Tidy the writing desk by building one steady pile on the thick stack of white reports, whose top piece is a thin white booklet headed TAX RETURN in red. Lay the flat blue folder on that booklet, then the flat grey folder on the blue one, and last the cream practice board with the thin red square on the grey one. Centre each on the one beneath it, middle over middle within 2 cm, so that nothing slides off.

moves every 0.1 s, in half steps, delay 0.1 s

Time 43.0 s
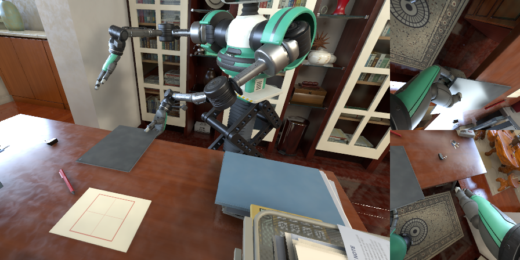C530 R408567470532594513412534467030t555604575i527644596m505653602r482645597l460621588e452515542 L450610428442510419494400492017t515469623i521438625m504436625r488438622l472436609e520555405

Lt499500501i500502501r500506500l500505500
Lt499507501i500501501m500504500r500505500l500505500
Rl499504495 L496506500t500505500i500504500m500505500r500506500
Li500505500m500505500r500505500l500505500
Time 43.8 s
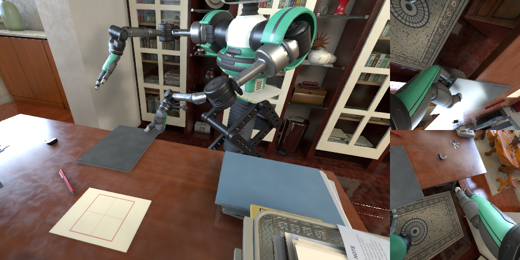C530 R408567470532594513412534467030t555604575i527644596m505653602r482645597l460620588e452515542 L450611428442510419494400492008t515471624i521448626m504447625r488448622l472447609e520555405

Lt503473491i499513494m501505497r500503499l500503500
Lt503474489i499514493m501506497r501504498
Lt503476490i499515493m501506497r501505498l501502499
Lt503475489i497516493m500507497l501503499
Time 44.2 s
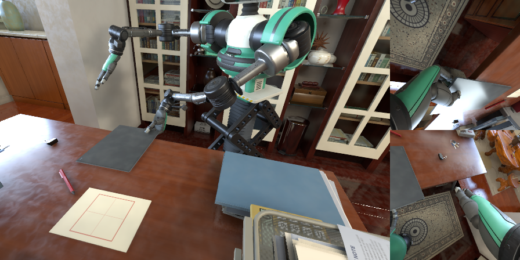C530 R408567470532594513412534467030t555604575i527644596m505653602r482645597l460620588e452515542 L450610428442510419494400492000t516464623i523450625m505449624r488449622l472448610e520555405

Ll501502499
hold
Lr501505498
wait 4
L494480497487500501500e504504500
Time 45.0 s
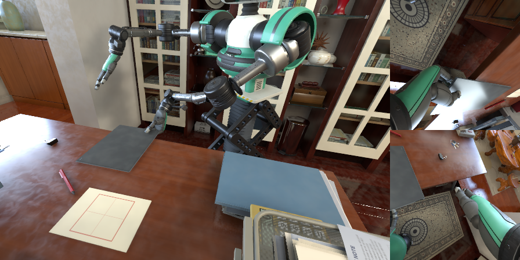C530 R408567470532594513412534467030t555604575i527644596m505653602r482645597l460621588e452515542 L450610428442510419494400492000t515464623i521450625m504449624r488449622l472448609e520555405

L490454490474502503500e506508503
L485444486471502505500e507510500
L481444479474502506500m500504498r500502499e507508496
L473444469480500505500e508506486
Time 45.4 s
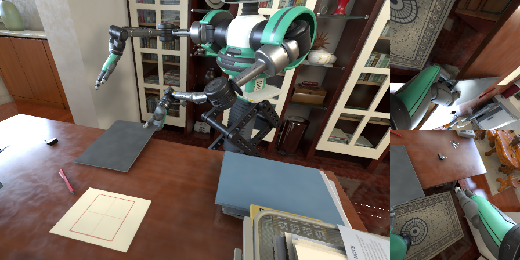C530 R408567470532594512412534467030t555604575i527644596m505653602r482645597l460621588e452515542 L448601426441497419496400507000t516465623i521450625m504450624r488452621l473450608e521556407

L466442457485500506500e504496475
L462444450487502505500e495486464
L461446453488502507500
L474468471
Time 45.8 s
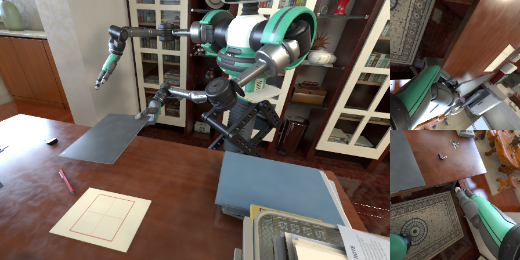C530 R408567470532594512412534467030t555604575i527644596m505653602r482645597l460621588e452515542 L442587417441485421500402518000t516465623i521450625m504450624r488452621l473450608e520555403

hold
hold
L496504500
hold
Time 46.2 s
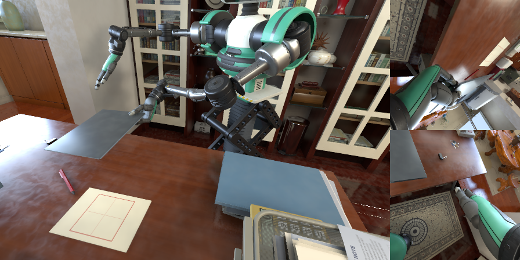C530 R408567470532594513412534467030t555604575i527644596m505653602r482645597l460621588e452515542 L440583413441482421502402521000t516465623i521450625m504450624r488452621l473450608e519553400

Rl500499500 L496504500498500501500t501473488r500501500
Le497492490
Le487476486
Rl499504495 L494504501498500501500e481464483
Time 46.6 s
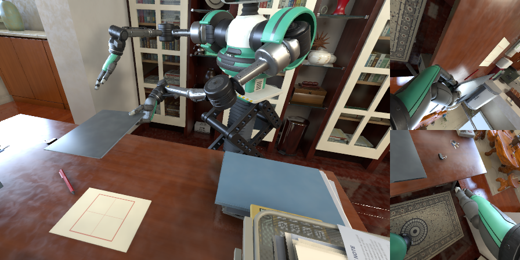C530 R408567470532594513412534467030t555604575i527644596m505653602r482645597l461619590e452515542 L440583413441482421502402521000t516465623i521450625m504450624r488451621l473450608e519552400

Le479460484
L515500498498490501500
L546494492497476502500
L558494489497470502500e496488486
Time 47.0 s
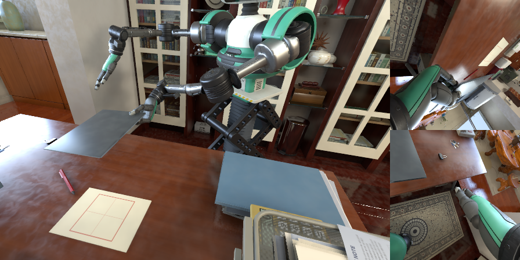C530 R408567470532594513412535467030t555604575i527644596m505653602r482645597l460620589e452515542 L441582413443481420502403522000t516465623i521450625m504450624r488451621l473450608e515546399

L548498495499474503500e467434491
L542500492498476501500e454400501
L545502486497474499500e462406506
L556502481498468501500e473420509
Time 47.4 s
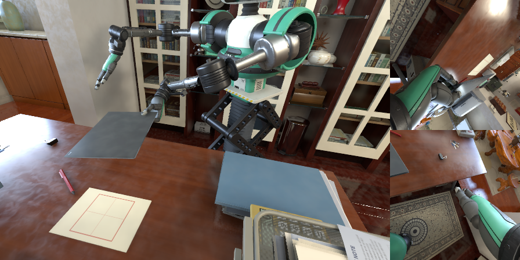C530 R408567470532594513412534467030t555604575i527644596m505653602r482645597l460620588e452515542 L454581411459479411499403523000t516465623i521450625m504450624r488451621l473450608e510536398

L565504476500462500500e481430507
L567502472500460500500e488440500
L567504472500460500500e493452492
L565504469500460500500e497458483
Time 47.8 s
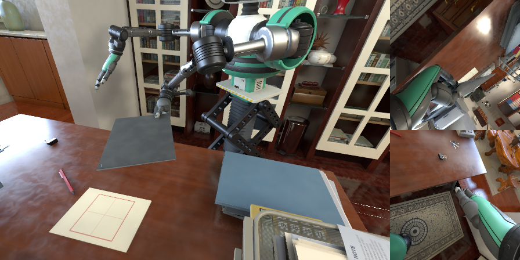C530 R408567470532594513412534467030t555604575i527644596m505653602r482645597l460620588e452515542 L469581405482479404493403523000t516465623i521450625m503450624r488451621l473450608e506523400

L566504466500462500500e503462473
L566498462500462500500e507462464
L566488459500460500500e512458454
L567480456500460500500e517456446
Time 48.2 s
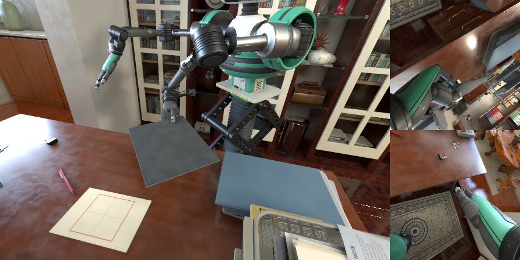C530 R408567470532594512412534467030t555604575i527644596m505653602r482645597l460621588e452515542 L485580398509479403487403520000t516465623i521450625m503450624r488451621l473450608e506516396

L568478454498462501500e523456440
L569488451497462499500e531466434
Rl500502497 L568498449499462498500e538478430
L568502446500460500500e546480427
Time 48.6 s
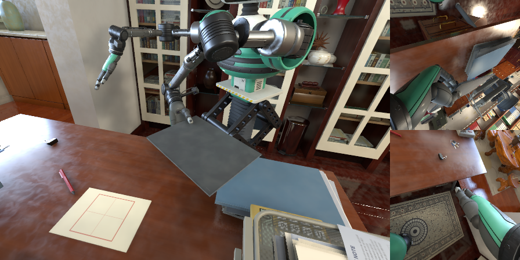C530 R408567470532594512412535467030t555604575i527644596m505653602r482645597l460621588e452515542 L501576388535479409482403516000t516465623i521450625m503450624r488451621l473450608e511510384

L571504443500462500500e554476425
L572506442499464498500e550462439
L571506443499464498500e551456445
L563504445498466501500e557462443
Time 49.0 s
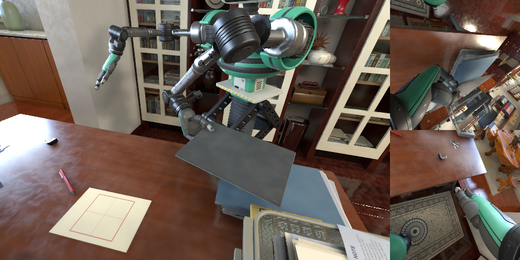C530 R408567470532594513412535467030t555604575i527644596m505653602r482645597l461620588e452515542 L518576376559479422479403510000t516465623i521450625m503450624r488451621l473450608e520507370

L559504450500470500500e564474442
L555504452499474498500e565474448
L543504459499480498500e556476461
L520504479500488500500
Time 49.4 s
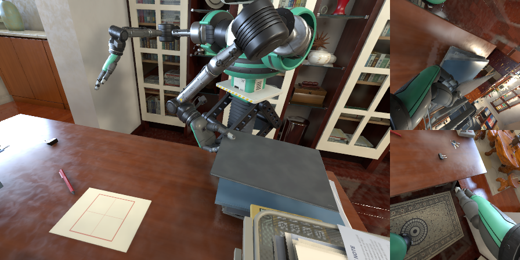C530 R408567470532594513412535467030t555604575i527644596m505653602r482645597l461620588e452515542 L533576365575479437477403505000t516465623i521450625m503450624r487451621l473450608e531504360

hold
L495502499499500498500
hold
L496514498t500473489i498517492m501503499r501502499
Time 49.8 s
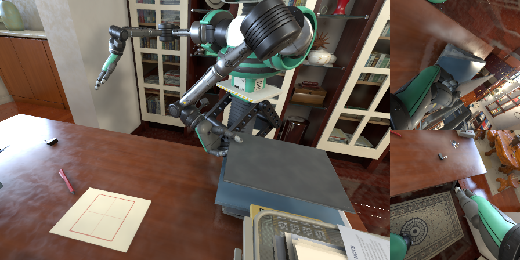C530 R408567470532594513412534467030t555604575i527644596m505653602r482645597l461620588e452515542 L536575363578480441477403503000t516465623i521450625m503450624r488451621l473450608e534503358

L495538499
L493552495
L491546492503500505500
L492534491510498513500
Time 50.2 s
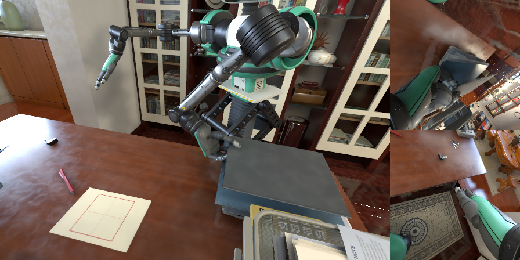C530 R408567470532594513412534467030t555604575i527644596m505653602r482645597l461621588e452515542 L536581363578479441477403504000t515465624i521450625m504450624r488451622l473450608e532508359

L495520491517496520500
L496512493521496527500t503473488i498514493m500503497r500502499
L496508493522496529500e587470454
L496508493523496531500e600482453
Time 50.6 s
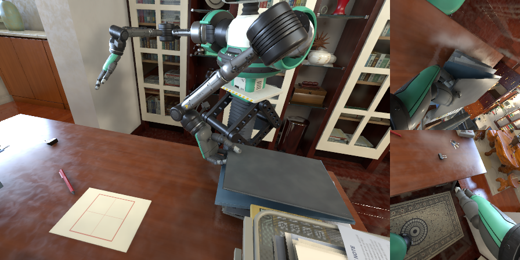C530 R409567470532594512412534467030t555604575i527644596m505653602r482645597l461621588e452515542 L536584362581498441492401493000t516466624i522451625m505453624r488453620l473450608e539505354

L495506496523496531500e608492458
L495504496518496527500t500483494i498509496m500502498
L497500495507498519500t500498499i499502499m500502499e578492480
L500498496498498513500t500503501i500500499m500501500r500500499l500499500
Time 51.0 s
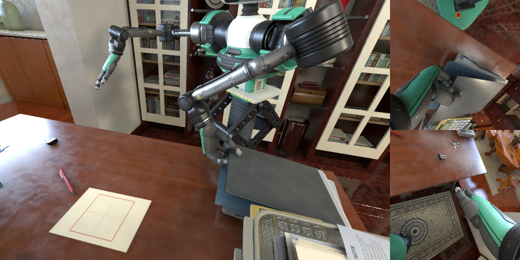C530 R408567470532594513412534467030t555604575i527644596m505653602r482645597l461621588e452515542 L536585361580525445514404477000t517464623i523449626m504451624r488453621l473450608e555504347

L501496497497498511500t500504500i500499499m500501499r500499499l500498500
L500496496497500511500t500501500i500500499
L500500496498500513500t500501500i500499500m500500499r500499500l500498500e566498490
L501504495502498515500t500505500i500493500m500493500r500492501l500494500
